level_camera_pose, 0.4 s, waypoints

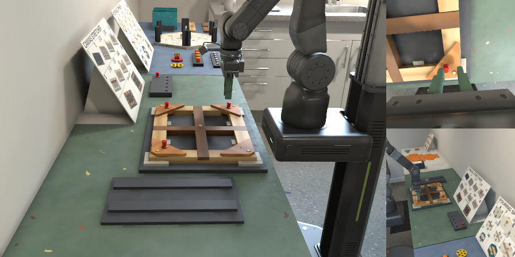R 122 459 1274, -1 100 0, -3 0 100, 26. Base. Camera 1396, 1 42 91, 100 -2 0
R530615569499600500497500600026 B500500500

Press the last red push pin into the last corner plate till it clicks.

R507612602500600500497500600032
